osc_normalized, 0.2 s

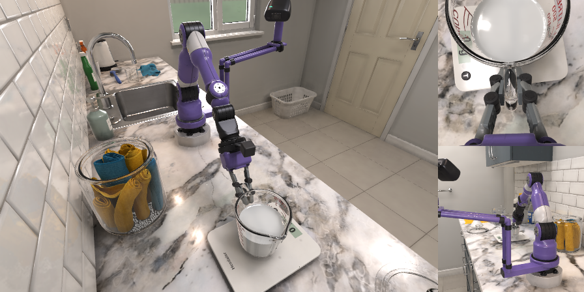R 459 -41 100, 62 -6 -78, -8 -100 1, 8. Camera 742 -251 498, -73 37 -58, 47 88 -3

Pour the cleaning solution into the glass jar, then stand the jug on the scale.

[0.000, 0.000, -0.013, 0.000, 0.000, 0.000, 1.00]
